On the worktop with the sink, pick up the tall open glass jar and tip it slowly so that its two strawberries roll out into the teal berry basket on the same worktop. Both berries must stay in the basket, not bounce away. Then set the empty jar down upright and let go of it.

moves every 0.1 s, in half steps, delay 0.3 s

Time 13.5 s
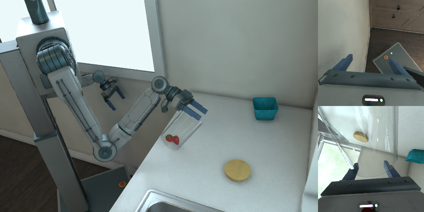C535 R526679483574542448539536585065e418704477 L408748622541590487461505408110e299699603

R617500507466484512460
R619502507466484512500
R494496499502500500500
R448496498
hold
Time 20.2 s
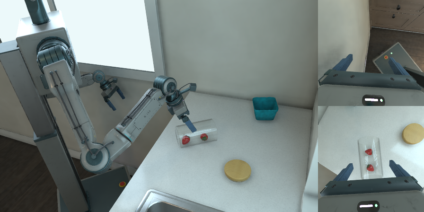C535 R510688486540591510515504401110e424671427 L408748622541590487461505408110e299699603

R525560510
R523558509500498498500
R520550507
R516544506
R514536505
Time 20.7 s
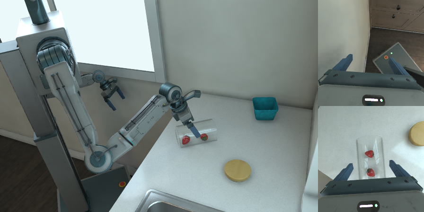C535 R515701488539592510517503402110e422683438 L408748622541590487461505408110e299699603

R512530505500500500460
R507518504500500500460
R502506501500500500460
R500498500
R498496500500500500460
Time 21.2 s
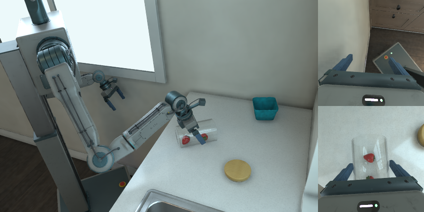C535 R519710489539591510518503402110e421688444 L408748622541590487461505408110e299699603

R498496500500500500490
R498496500500500500490
R498496500500500500490
hold
hold
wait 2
